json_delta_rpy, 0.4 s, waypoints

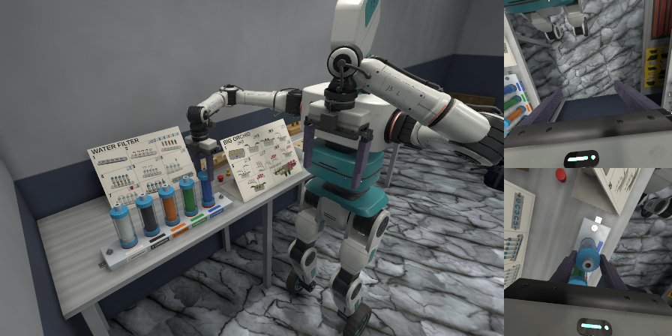R 458 -362 971, 0 0 -100, -22 98 0, 56. L 406 170 1186, 0 0 -100, 0 100 0, 128. Base. Camera 927 476 1516, -57 -66 -48, -75 66 -2

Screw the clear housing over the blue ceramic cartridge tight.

{"right": {"position": {"x": 0.6, "y": -0.8, "z": -2.0}, "rotation": {"roll": 0.0, "pitch": 0.0, "yaw": -30.6}, "grip": 0.42}, "left": {"position": {"x": 0.5, "y": -0.4, "z": -0.2}}, "base": {"forward": -0.2, "left": 0.0, "turn_left": 0.0}}
